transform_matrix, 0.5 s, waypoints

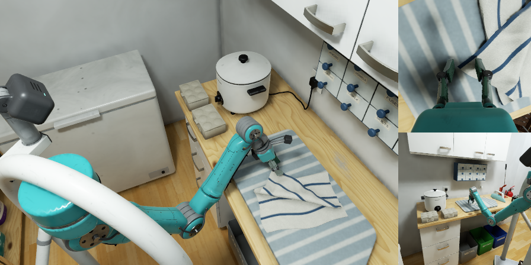R 847 -356 944, 16 -46 -88, -91 -42 6, 46. Camera 133 -453 1907, 59 35 -73, 42 -90 -9
matrix: 0.391 -0.907 0.155 0.847 -0.785 -0.417 -0.458 -0.356 0.480 0.057 -0.875 0.944; gripper: 0.046

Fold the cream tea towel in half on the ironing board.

matrix: 0.393 -0.904 0.169 0.848 -0.780 -0.425 -0.460 -0.355 0.488 0.049 -0.872 0.936
